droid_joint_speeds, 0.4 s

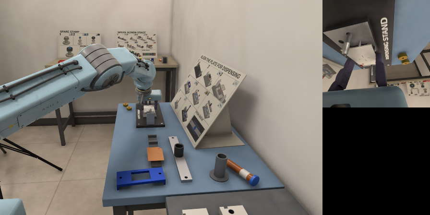R joints 49 72 40 48 -50 61 -40, 690 -409 41, 33 -1 -94, -2 100 -1, 48. Torso joints 544. Camera -252 -386 436, 92 -10 -39, -10 -99 2

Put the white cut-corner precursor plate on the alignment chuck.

[0.01, -0.01, 0.00, 0.03, 0.00, -0.03, 0.02, 0.16, 0.000]
